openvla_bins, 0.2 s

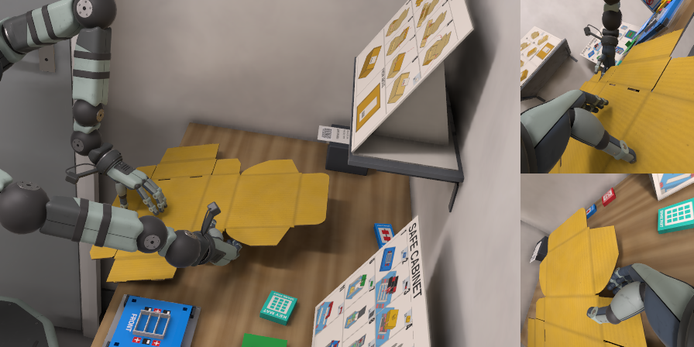R -79 124 1573, -5 -40 91, 69 65 32, 45, tips 13 11 105, 17 68 105, 3 68 105, -10 69 102. L -271 83 1690, 28 89 36, -84 4 53, 81, tips 12 10 103, 18 -86 105, 4 -90 105, -11 -90 102. Base. Camera 1812, 10 -83 -54

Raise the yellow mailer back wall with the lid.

129 122 139 128 128 128 140 128 128 128 128 128 128 128 128 128 128 128 128 127 129 128 133 123 137 255 128 128 128 128 128 128 128 128 128 128 128 128 128 128 128
